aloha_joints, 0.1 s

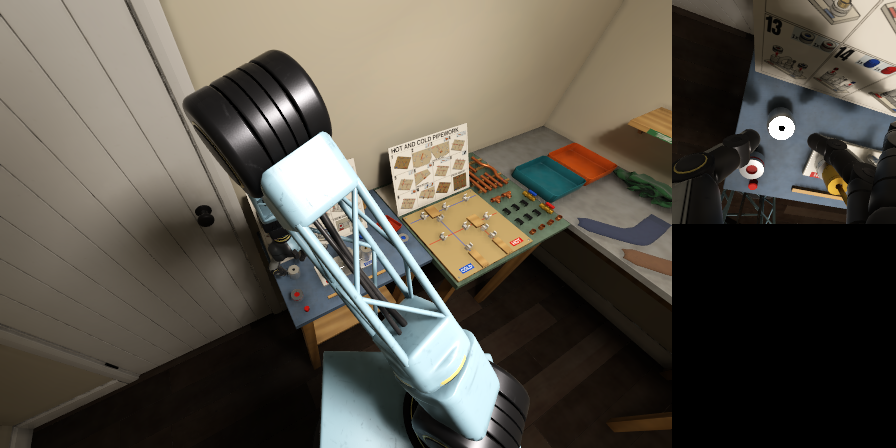R joints -55 41 -17 116 18 25 73, 515 365 77, 4 -5 -100, 68 -73 7, 58, tips 0 -42 176, 30 123 159, 0 40 178, -30 124 157. Torso joints 580. Base. Camera 17 205 906, 64 1 -77, 1 -100 0
[-0.955, 0.720, -0.303, 2.021, 0.305, 0.442, 1.272, 0.38, 0.000, -0.042, 0.176, 0.030, 0.123, 0.159, 0.000, 0.040, 0.178, -0.030, 0.124, 0.157, 0.580, 0.000, 0.000, 0.000]

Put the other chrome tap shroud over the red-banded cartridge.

[-0.948, 0.728, -0.297, 2.018, 0.310, 0.436, 1.269, 0.38, 0.000, -0.042, 0.176, 0.030, 0.125, 0.157, 0.000, 0.040, 0.178, -0.030, 0.124, 0.157, 0.579, 0.000, 0.000, 0.000]
